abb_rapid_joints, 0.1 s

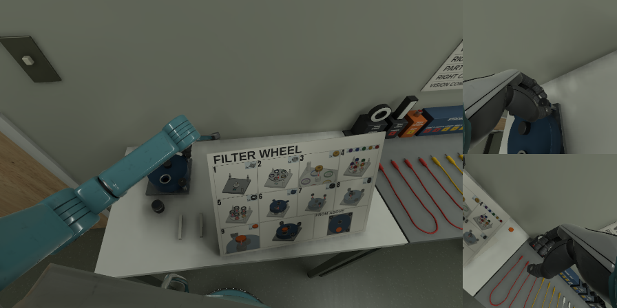R joints 40 57 5 99 71 -98 -11, 467 -438 343, 0 0 -100, 92 39 0, 34, tips 15 22 125, 24 72 125, 6 71 125. L joints 34 25 -41 93 1 -91 73, 525 243 68, 0 0 -100, -78 -62 0, 17, tips 17 -30 124, 24 -62 125, 6 -63 125. Torso joints 372. Base. Head 10 52. Camera 121 14 621, 60 11 -79, 18 -98 0
T_ROB_R: MoveAbsJ [39.5,56.6,5.2,99.4,71.2,-98.0,-11.2], vmax, fine, tool0;
T_ROB_R: g_MoveTo 34.5;
T_ROB_R: Set_thumb [15.2,22.0,124.6];
T_ROB_R: Set_index [24.2,71.7,125.5];
T_ROB_R: Set_middle [6.1,71.2,125.2];
T_ROB_L: MoveAbsJ [34.0,24.6,-40.7,92.9,1.2,-90.5,73.5], vmax, fine, tool0;
T_ROB_L: g_MoveTo 17.2;
T_ROB_L: Set_thumb [16.8,-30.5,124.2];
T_ROB_L: Set_index [24.1,-62.5,125.3];
T_ROB_L: Set_middle [5.6,-62.8,124.6];
Set_torso [371.8];
Set_base [0.0,0.0,0.0];
Set_head [10.3,52.1];

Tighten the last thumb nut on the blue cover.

T_ROB_R: MoveAbsJ [39.5,56.6,5.2,99.5,71.1,-98.0,-11.2], vmax, fine, tool0;
T_ROB_R: Set_thumb [15.4,22.1,124.3];
T_ROB_R: Set_index [23.8,71.6,125.2];
T_ROB_R: Set_middle [6.2,71.0,125.2];
T_ROB_L: MoveAbsJ [33.3,26.8,-40.8,94.5,3.5,-87.2,69.9], vmax, fine, tool0;
T_ROB_L: g_MoveTo 1.9;
T_ROB_L: Set_thumb [15.5,-44.0,120.4];
T_ROB_L: Set_index [22.9,-55.9,123.4];
T_ROB_L: Set_middle [5.8,-57.0,122.9];
Set_base [0.1,-0.1,0.0];
